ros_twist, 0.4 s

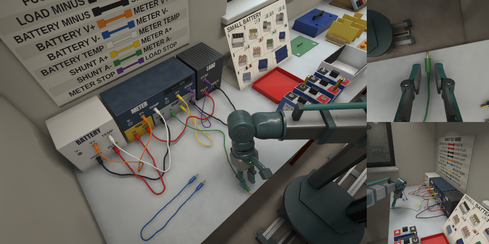R 507 -316 46, 6 38 -92, 99 -15 0, 23. Base. Camera 789 -233 700, -33 -51 -80, -79 61 -6

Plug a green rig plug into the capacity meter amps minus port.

twist: {linear: {x: -0.002, y: -0.004, z: -0.043}, angular: {x: 0.00, y: 0.00, z: 0.01}}
gripper: {position: 0.023}
cmd_vel: {linear: {x: 0.000, y: 0.000}, angular: {z: 0.000}}
